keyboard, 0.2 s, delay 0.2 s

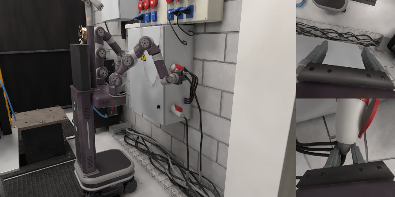R 275 287 1566, 73 1 69, 2 -100 -2, 31. L -239 371 1941, 2 100 1, -51 0 86, 94. Camera 1271, -1 28 96, 100 2 0

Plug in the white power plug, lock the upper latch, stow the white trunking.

R> f1 s1 i6 j3 x31
